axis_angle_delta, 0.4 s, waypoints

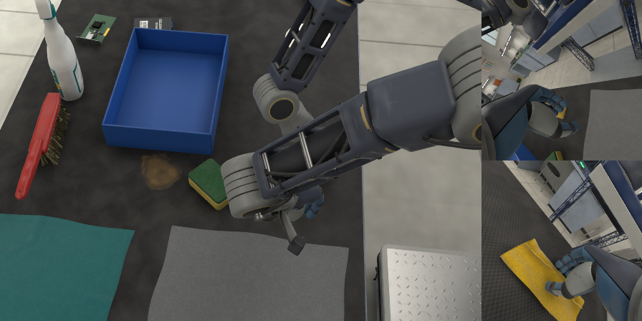R 606 -85 14, 7 0 -100, -100 0 -7, 28, tips 12 19 105, 17 60 106, 4 59 106, -11 60 102. L 640 142 153, 1 0 -100, 67 74 1, 30, tips 13 -18 104, 18 -60 105, 3 -61 105, -10 -61 102. Camera 698 624 953, 5 -59 -80, -99 -11 1

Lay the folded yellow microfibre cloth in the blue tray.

right position: 0.2 0.0 -0.2; rotation: 0.16 -0.99 0.00 1.8; gripper: 1.0; thumb: 0.0 0.9 0.0; index: 0.0 -1.0 0.0; middle: 0.0 -1.0 0.0; ring: 0.0 -1.0 0.0
left position: 0.0 0.0 0.0; gripper: 3.1; thumb: 0.0 0.0 0.0; index: 0.0 0.1 0.1; middle: 0.0 0.0 0.0; ring: 0.0 0.0 0.0
